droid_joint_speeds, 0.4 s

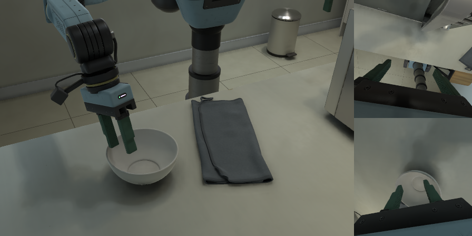R joints 97 61 -95 64 -82 73 -107, 564 -503 1120, 32 10 -94, -89 -30 -34, 54. L joints 112 43 -87 104 110 -103 64, 409 189 1251, 0 0 -100, 0 -100 0, 110. Torso joints 386. Camera 1168 -666 1621, -74 35 -58, 42 91 0

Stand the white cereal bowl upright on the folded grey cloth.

[0.11, 0.30, 0.03, 0.54, -0.09, 0.09, 0.29, 0.51, 0.00, 0.00, 0.00, 0.00, 0.00, 0.00, 0.00, 0.00, 0.000]
